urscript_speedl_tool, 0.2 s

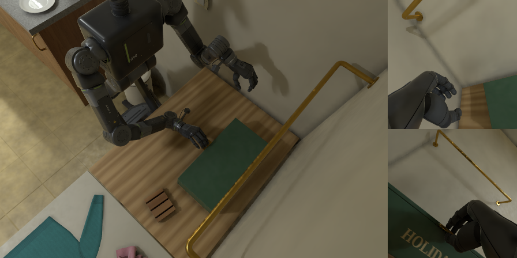R 135 1184 465, 68 41 -61, 35 -91 -21, 5, tips 15 34 124, 21 55 126, 4 53 126, -12 50 122, -28 49 109. L 290 958 646, 25 94 -23, -89 32 33, 30, tips 15 -24 124, 21 -69 126, 4 -69 125, -13 -70 122, -27 -71 110. Base. Camera 2052, 6 91 41, 100 -7 0

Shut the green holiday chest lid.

speedl(in_tool([0.002, -0.017, -0.039, 0.00, 0.00, 0.00]), a=5) # right
rq_move(242) # right
set_thumb([0.000, -0.007, 0.000]) # right
set_index([0.000, 0.005, 0.000]) # right
set_middle([-0.001, 0.005, -0.001]) # right
set_ring([0.000, 0.006, 0.001]) # right
set_little([0.000, 0.005, 0.000]) # right
speedl(in_tool([0.000, 0.003, -0.003, 0.00, 0.00, 0.00]), a=5) # left
rq_move(175) # left
set_thumb([0.000, 0.000, 0.000]) # left
set_index([0.000, 0.000, 0.000]) # left
set_middle([0.000, 0.000, 0.000]) # left
set_ring([0.000, 0.000, 0.000]) # left
set_little([0.000, 0.000, 0.000]) # left
set_base([0.000, 0.000, 0.00])
